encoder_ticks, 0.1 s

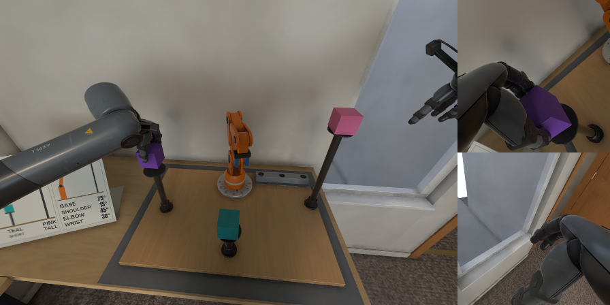R joints 129 94 -123 73 -96 71 -103, 610 -536 398, 28 9 -95, 31 -95 0, 82, tips 17 -3 124, 28 96 125, 6 96 125, -13 40 67. L joints 51 72 -39 117 56 -81 46, 609 253 277, 2 14 -99, -100 7 -1, 54, tips 17 -12 123, 27 -82 125, 6 -82 124, -13 -42 57. Torso joints 668. Base. Head 1 36. Camera 137 1 620, 81 1 -59, 1 -100 0
3511,3115,643,2875,956,2852,877,82,17,-3,124,28,96,125,6,96,125,-13,40,67,2630,2868,1601,3380,2690,1129,2571,54,17,-12,123,27,-82,125,6,-82,124,-13,-42,57,668,0,0,2048,2055,2461

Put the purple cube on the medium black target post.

3512,3116,643,2876,955,2852,878,82,17,-3,124,28,95,125,6,96,125,-13,40,66,2609,2872,1602,3386,2684,1144,2577,39,18,-22,123,27,-75,125,6,-77,124,-13,-41,57,668,0,0,2048,2056,2460
